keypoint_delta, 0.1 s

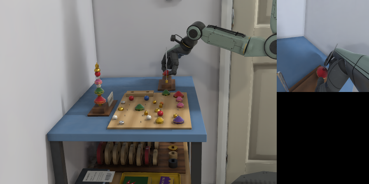R 125 351 1457, -30 95 -10, -33 0 94, 29, tips 22 22 129, 22 90 130, 8 52 86, -13 49 76. Base. Camera 1155, -1 29 96, 100 4 0

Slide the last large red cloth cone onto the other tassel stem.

R500491500501500496498500504t500500499i500501500m500501503r500499503 B500500500
